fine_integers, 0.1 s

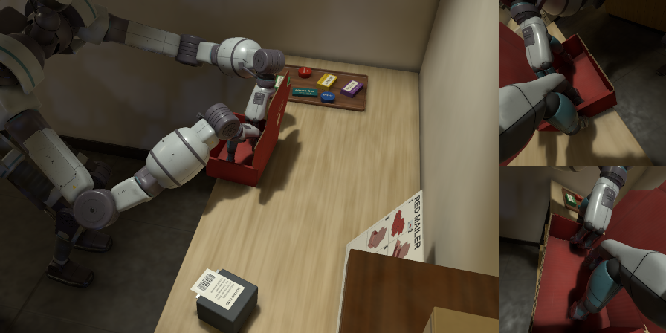R 791 -19 828, 0 0 -100, 52 85 0, 101, tips 21 -3 153, 30 118 155, 6 118 154. L 796 134 832, 0 21 -98, 3 98 21, 5, tips 22 -46 152, 30 -71 153, 6 -72 153. Base. Camera 1090 -1298 1979, -16 72 -67, 97 23 2
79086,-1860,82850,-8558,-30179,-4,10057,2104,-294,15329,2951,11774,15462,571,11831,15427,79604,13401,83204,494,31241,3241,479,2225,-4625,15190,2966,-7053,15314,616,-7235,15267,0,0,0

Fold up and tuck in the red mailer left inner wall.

81252,-1940,82750,-8575,-30200,-7,9941,2105,-188,15329,2956,11756,15466,570,11769,15436,81886,13494,82806,453,31212,3326,59,2416,-6596,14448,2924,-6164,14970,644,-6833,15156,11,9,-4
